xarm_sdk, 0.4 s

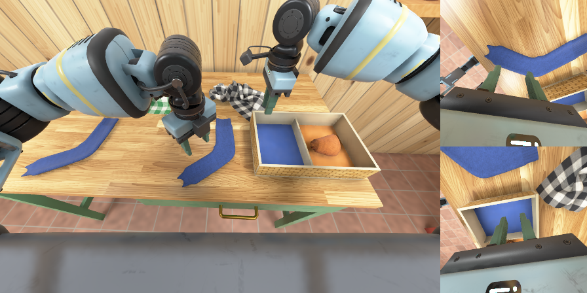R 563 -145 949, -1 0 -100, 100 1 -1, 27. L 441 64 921, 0 0 -100, 71 -70 0, 53. Base. Head 0 55. Camera 203 0 1248, 57 0 -82, 0 -100 0
right.set_servo_cartesian([562.9, -145.0, 948.9, -179.6, 0.1, 90.6])
right.set_gripper_position(210)
left.set_servo_cartesian([440.6, 63.8, 920.9, 179.8, -0.1, 45.6])
left.set_gripper_position(408)
base.move(0.0, 0.0, 0.0)
head.move(0.1, 55.0)

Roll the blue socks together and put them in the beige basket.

right.set_servo_cartesian([596.3, -73.9, 933.1, -180.3, 0.2, 92.3])
right.set_gripper_position(249)
left.set_servo_cartesian([422.6, 83.2, 904.0, 179.8, -0.1, 38.1])
left.set_gripper_position(323)
base.move(0.0, -0.2, 0.0)
